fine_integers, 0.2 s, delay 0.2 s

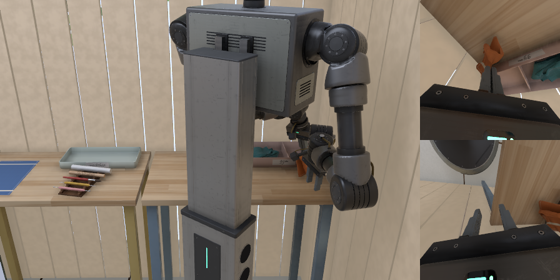R 265 -153 888, 15 9 -98, 52 84 15, 40. L 447 -31 921, 31 -10 -94, 15 99 -6, 2. Base. Camera -948 -600 1600, 73 55 -40, 60 -80 0
26452,-15256,88755,8352,28923,1896,3964,44683,-3101,92100,1971,28056,-1130,167,0,0,0

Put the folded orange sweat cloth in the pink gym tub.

26402,-15260,88767,8351,28922,1898,3964,45512,-3575,93111,9125,25972,64,0,4,0,1
